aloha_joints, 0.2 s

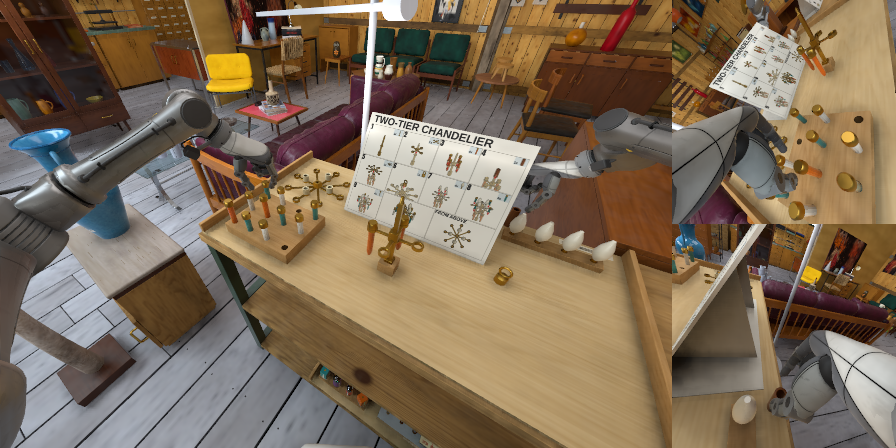R joints 75 71 -80 59 134 -58 -34, 728 -486 897, -13 23 -96, 87 50 0, 23, tips 14 23 134, 17 78 136, 6 47 80, -11 43 71. L joints 60 57 -39 97 93 -73 -32, 701 226 951, 14 4 -99, -25 97 0, 21, tips 14 -25 134, 16 -77 136, 7 -47 80, -11 -44 71. Torso joints 629. Base. Camera 140 3 1334, 74 3 -68, 4 -100 0
[1.047, 0.988, -0.682, 1.687, 1.620, -1.273, -0.553, 0.20, 0.014, -0.025, 0.134, 0.016, -0.077, 0.136, 0.007, -0.047, 0.080, -0.011, -0.044, 0.071, 1.314, 1.239, -1.391, 1.029, 2.333, -1.005, -0.587, 0.22, 0.014, 0.023, 0.134, 0.017, 0.078, 0.136, 0.006, 0.047, 0.080, -0.011, 0.043, 0.071, 0.629, 0.000, 0.000, 0.000]

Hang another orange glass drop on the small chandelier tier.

[1.023, 0.984, -0.687, 1.694, 1.605, -1.255, -0.559, 0.20, 0.015, -0.025, 0.135, 0.016, -0.075, 0.136, 0.007, -0.047, 0.080, -0.011, -0.044, 0.071, 1.314, 1.238, -1.391, 1.029, 2.333, -1.005, -0.586, 0.22, 0.014, 0.023, 0.134, 0.016, 0.078, 0.136, 0.006, 0.047, 0.080, -0.011, 0.043, 0.071, 0.629, 0.000, 0.000, 0.000]
